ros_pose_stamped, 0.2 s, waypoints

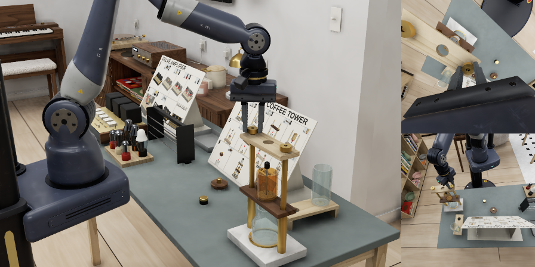R 399 -310 320, -1 0 -100, -61 79 0, 27. Base. Camera -497 -1098 762, 63 69 -36, 73 -68 -2
pose: {position: {x: 0.3992, y: -0.3096, z: 0.3201}, orientation: {x: 0.323, y: -0.946, z: 0.000, w: 0.005}}
gripper: {position: 0.0267}
base: {forward: 0.0000, left: 0.0000, turn_left: 0.000}

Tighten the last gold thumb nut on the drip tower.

pose: {position: {x: 0.3984, y: -0.3100, z: 0.3207}, orientation: {x: 0.167, y: -0.986, z: -0.001, w: 0.005}}
gripper: {position: 0.0229}
base: {forward: 0.0001, left: 0.0000, turn_left: 0.000}
